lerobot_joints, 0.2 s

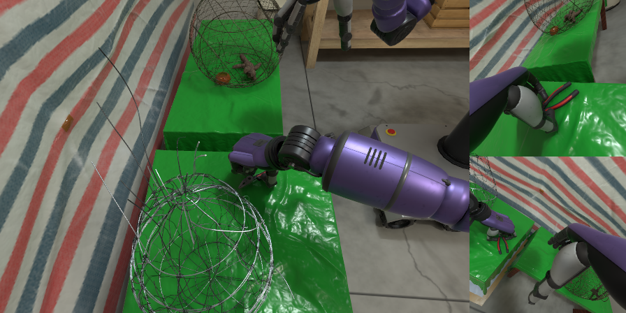R joints 53 -13 -34 105 -9 -117 32, 762 36 353, 0 0 -100, 100 0 0, 168, tips 26 -18 216, 37 182 218, 7 183 219, -22 184 213, -49 181 180. L joints 56 34 -52 72 68 -50 -24, 923 286 7, 4 -3 -100, -70 71 -5, 19, tips 30 -50 196, 29 -115 197, 11 -76 120, -17 -72 107, -38 -70 97. Torso joints 250. Camera 926 835 762, 8 -64 -77, -100 -7 -5
{"right_j1.pos": 53.4, "right_j2.pos": -13.1, "right_j3.pos": -34.2, "right_j4.pos": 104.9, "right_j5.pos": -8.6, "right_j6.pos": -116.5, "right_j7.pos": 31.8, "right_grip.pos": 100, "right_thumb_x.pos": 26.1, "right_thumb_y.pos": -18.5, "right_thumb_z.pos": 216.2, "right_index_x.pos": 36.9, "right_index_y.pos": 182.3, "right_index_z.pos": 218.3, "right_middle_x.pos": 6.9, "right_middle_y.pos": 183.1, "right_middle_z.pos": 219.3, "right_ring_x.pos": -21.9, "right_ring_y.pos": 183.8, "right_ring_z.pos": 212.8, "right_little_x.pos": -49.1, "right_little_y.pos": 180.7, "right_little_z.pos": 180.0, "left_j1.pos": 56.4, "left_j2.pos": 33.5, "left_j3.pos": -51.8, "left_j4.pos": 72.5, "left_j5.pos": 68.0, "left_j6.pos": -49.6, "left_j7.pos": -24.0, "left_grip.pos": 11, "left_thumb_x.pos": 29.6, "left_thumb_y.pos": -50.4, "left_thumb_z.pos": 196.0, "left_index_x.pos": 29.1, "left_index_y.pos": -115.0, "left_index_z.pos": 197.3, "left_middle_x.pos": 11.0, "left_middle_y.pos": -76.2, "left_middle_z.pos": 120.3, "left_ring_x.pos": -17.3, "left_ring_y.pos": -72.4, "left_ring_z.pos": 107.0, "left_little_x.pos": -37.5, "left_little_y.pos": -70.0, "left_little_z.pos": 96.8, "t1.pos": 249.8}

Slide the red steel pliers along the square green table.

{"right_j1.pos": 53.5, "right_j2.pos": -13.1, "right_j3.pos": -34.2, "right_j4.pos": 104.9, "right_j5.pos": -8.7, "right_j6.pos": -116.5, "right_j7.pos": 31.8, "right_grip.pos": 100, "right_thumb_x.pos": 26.1, "right_thumb_y.pos": -18.5, "right_thumb_z.pos": 216.2, "right_index_x.pos": 36.9, "right_index_y.pos": 182.3, "right_index_z.pos": 218.3, "right_middle_x.pos": 6.9, "right_middle_y.pos": 183.1, "right_middle_z.pos": 219.3, "right_ring_x.pos": -22.0, "right_ring_y.pos": 183.8, "right_ring_z.pos": 212.8, "right_little_x.pos": -49.1, "right_little_y.pos": 180.7, "right_little_z.pos": 180.1, "left_j1.pos": 56.0, "left_j2.pos": 34.0, "left_j3.pos": -51.7, "left_j4.pos": 73.0, "left_j5.pos": 68.3, "left_j6.pos": -49.8, "left_j7.pos": -24.2, "left_grip.pos": 2, "left_thumb_x.pos": 29.6, "left_thumb_y.pos": -53.6, "left_thumb_z.pos": 195.3, "left_index_x.pos": 29.9, "left_index_y.pos": -109.8, "left_index_z.pos": 195.9, "left_middle_x.pos": 11.0, "left_middle_y.pos": -76.4, "left_middle_z.pos": 119.8, "left_ring_x.pos": -17.4, "left_ring_y.pos": -72.4, "left_ring_z.pos": 106.7, "left_little_x.pos": -36.9, "left_little_y.pos": -70.0, "left_little_z.pos": 96.8, "t1.pos": 249.7}
